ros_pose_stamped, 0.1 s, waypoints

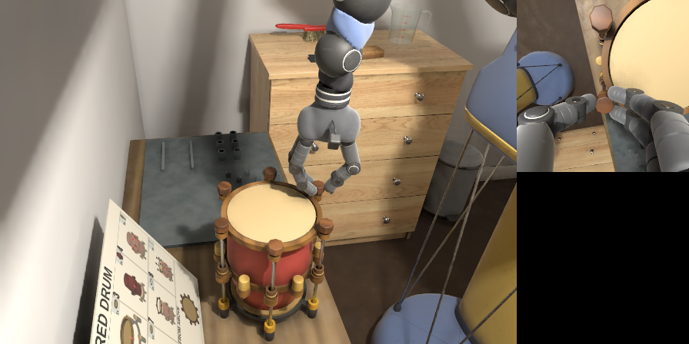R 614 43 276, 0 0 -100, 96 -29 0, 16, tips 0 -20 176, 15 16 176, -15 21 178. Base. Camera 889 672 782, -19 -79 -58, -98 21 3
pose: {position: {x: 0.6145, y: 0.0426, z: 0.2764}, orientation: {x: -0.803, y: -0.595, z: -0.001, w: 0.000}}
gripper: {position: 0.0159}
thumb: {thumb_x: 0.0000, thumb_y: -0.0200, thumb_z: 0.1756}
index: {index_x: 0.0152, index_y: 0.0161, index_z: 0.1761}
middle: {middle_x: -0.0152, middle_y: 0.0209, middle_z: 0.1777}
base: {forward: 0.0000, left: 0.0000, turn_left: 0.000}

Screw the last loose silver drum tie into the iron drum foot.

pose: {position: {x: 0.6165, y: 0.0441, z: 0.2761}, orientation: {x: -0.948, y: -0.318, z: -0.002, w: -0.003}}
gripper: {position: 0.0009}
thumb: {thumb_x: 0.0000, thumb_y: -0.0114, thumb_z: 0.1728}
index: {index_x: 0.0152, index_y: 0.0137, index_z: 0.1753}
middle: {middle_x: -0.0152, middle_y: 0.0114, middle_z: 0.1744}
